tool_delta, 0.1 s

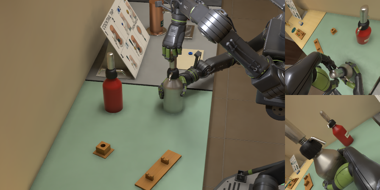R 102 1136 1626, -19 14 -97, -98 0 19, 66, tips 16 6 124, 21 87 125, 4 87 125, -13 88 121, -27 95 107. L 102 958 1640, 16 95 26, 52 -30 80, 28, tips 14 -24 124, 24 -67 125, 6 -66 125, -10 -40 66, -21 -38 60. Base. Camera 1226, -1 57 82, 100 2 0

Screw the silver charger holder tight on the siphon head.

R500500500500500500485t501547490i499477499m500487497r501492500l501497501 L501500501500486541485t502482495i498507498m500507497r500500500l501499498
